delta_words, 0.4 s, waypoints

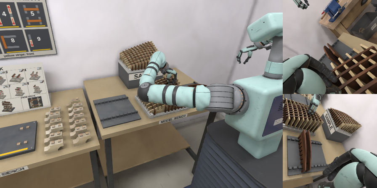R 662 389 1076, 0 100 -1, -90 0 45, 13, tips 13 26 105, 18 52 106, 3 52 106. L 214 525 1012, 7 100 4, -92 8 -38, 11, tips 13 -27 104, 18 -51 105, 3 -51 105. Base. Camera 658, 2 52 85, 100 -4 0

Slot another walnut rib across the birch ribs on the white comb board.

R right 0 tipaway 0 open 1t500500500i500500500m500500500 L up 2 open 1t500501500i500500500m500500500
